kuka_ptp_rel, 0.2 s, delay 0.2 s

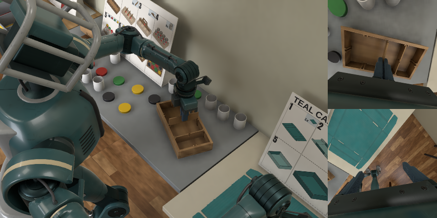R joints 95 54 -75 84 -89 109 -150, 500 -344 263, 0 0 -100, 0 -100 0, 110. L joints 56 49 -61 111 70 -99 68, 421 224 69, 0 1 -100, 24 -97 -1, 2. Torso joints 356. Base. Camera 269 -727 1124, 6 68 -73, 100 -8 1

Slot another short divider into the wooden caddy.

L: PTP_REL {A1 -0.54, A2 -0.07, A3 -0.30, A4 -0.28, A5 -0.60, A6 0.64, A7 -0.17}
L: GRIP(0.3)
